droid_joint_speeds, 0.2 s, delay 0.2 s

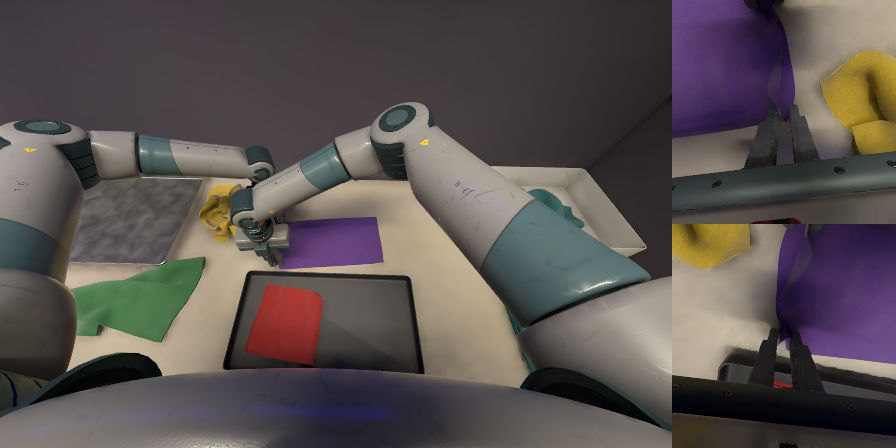R joints 84 -15 -117 86 -95 66 -82, 439 193 13, 0 -3 -100, 9 -100 3, 17. L joints 81 37 -110 100 78 -66 -108, 579 207 14, 0 -1 -100, -10 100 -1, 16. Torso joints 765. Base. Camera 126 4 678, 57 2 -82, 3 -100 0

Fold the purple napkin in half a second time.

[0.01, 0.03, -0.01, 0.05, -0.02, 0.00, 0.02, 0.94, -0.01, -0.05, 0.00, -0.02, -0.01, -0.02, 0.03, 0.93, 0.000, 0.000, 0.000, 0.00]
